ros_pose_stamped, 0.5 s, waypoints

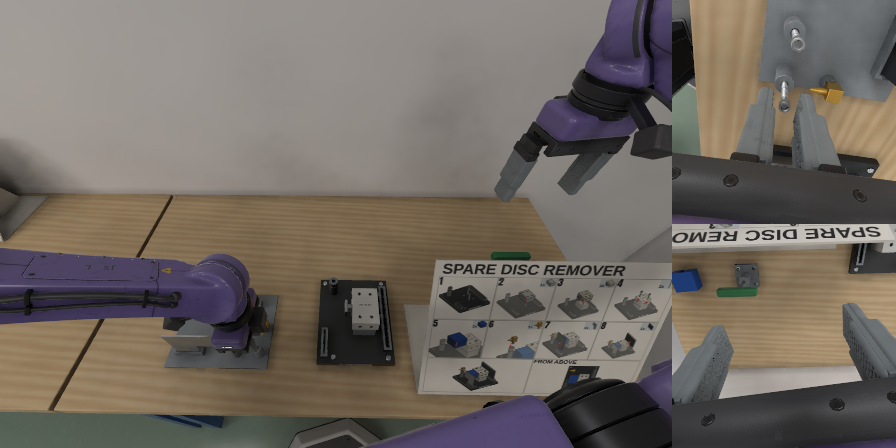R 353 -383 383, 0 0 -100, 10 99 0, 94. L 346 96 101, 0 0 -100, 97 -26 0, 20. Base. Camera 126 -19 658, 63 -16 -76, -24 -97 0
right_pose: {position: {x: 0.3533, y: -0.3829, z: 0.3827}, orientation: {x: 0.052, y: 0.999, z: 0.000, w: 0.002}}
right_gripper: {position: 0.0940}
left_pose: {position: {x: 0.3457, y: 0.0963, z: 0.1008}, orientation: {x: -0.794, y: -0.608, z: 0.001, w: 0.000}}
left_gripper: {position: 0.0198}
base: {forward: 0.0000, left: 0.0000, turn_left: 0.000}

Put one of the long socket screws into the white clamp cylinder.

right_pose: {position: {x: 0.3525, y: -0.3829, z: 0.3831}, orientation: {x: 0.052, y: 0.999, z: 0.000, w: 0.002}}
left_pose: {position: {x: 0.3451, y: 0.0974, z: 0.0947}, orientation: {x: -0.794, y: -0.608, z: 0.000, w: 0.000}}
